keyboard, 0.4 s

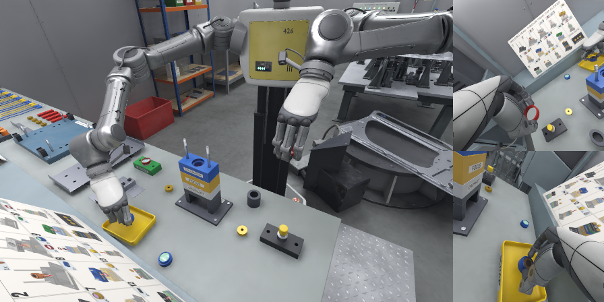R -316 527 421, 1 100 0, 54 -1 -84, 16, tips 16 28 123, 18 72 124, 7 48 71, -11 46 63. L 125 277 398, 0 100 0, 53 0 85, 29, tips 15 -28 134, 26 -74 136, 7 -74 135, -12 -68 131. Base. Camera 570, -2 57 82, 100 4 0

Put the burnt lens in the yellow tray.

R> f22 x15 L> x15
